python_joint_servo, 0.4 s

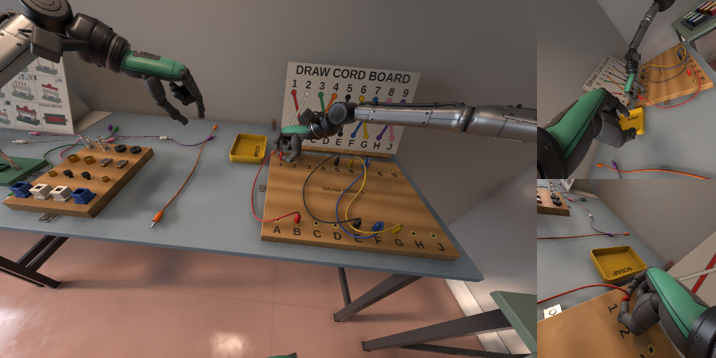R joints -53 131 57 89 117 -31 7, 650 -162 827, -6 29 -95, 92 40 6, 2, tips 19 33 107, 18 56 109, 7 45 63, -10 43 56, -22 42 51. L joints 97 32 -54 70 112 -79 -48, 624 67 984, 4 -30 -95, -10 95 -30, 12, tips 15 -28 124, 15 -66 126, 6 -43 74, -10 -40 66, -22 -39 60. Torso joints 128. Base. Camera 213 -18 1164, 71 -18 -69, -19 -98 6
right.servo_j([-0.930, 2.283, 1.002, 1.548, 2.037, -0.542, 0.126])
right.gripper.move(0.002)
right.move_thumb(0.019, 0.033, 0.107)
right.move_index(0.018, 0.056, 0.109)
right.move_middle(0.007, 0.045, 0.063)
right.move_ring(-0.010, 0.043, 0.056)
right.move_little(-0.022, 0.042, 0.051)
left.servo_j([1.694, 0.559, -0.937, 1.222, 1.950, -1.381, -0.829])
left.gripper.move(0.012)
left.move_thumb(0.015, -0.028, 0.124)
left.move_index(0.015, -0.066, 0.126)
left.move_middle(0.006, -0.043, 0.074)
left.move_ring(-0.010, -0.040, 0.066)
left.move_little(-0.022, -0.039, 0.060)
torso.move(0.128)
base.move(0.000, 0.000, 0.000)

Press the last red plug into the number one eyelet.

right.servo_j([-0.925, 2.280, 0.999, 1.552, 2.036, -0.547, 0.127])
right.gripper.move(0.006)
right.move_thumb(0.019, 0.030, 0.107)
right.move_index(0.018, 0.059, 0.109)
right.move_ring(-0.011, 0.043, 0.056)
right.move_little(-0.021, 0.041, 0.051)
left.servo_j([1.696, 0.560, -0.936, 1.224, 1.950, -1.381, -0.827])
left.move_thumb(0.015, -0.028, 0.125)
left.move_middle(0.006, -0.044, 0.074)
left.move_ring(-0.010, -0.040, 0.065)
left.move_little(-0.021, -0.039, 0.059)
